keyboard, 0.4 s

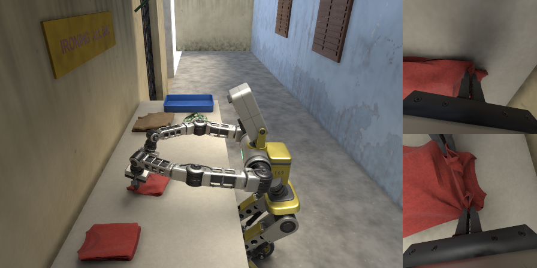R -328 878 1289, -29 93 -21, -95 -25 18, 4. L -342 878 1148, -20 94 27, -95 -25 19, 4. Base. Camera 923, 0 45 89, 100 1 0

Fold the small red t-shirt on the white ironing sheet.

R> z12 L> z12
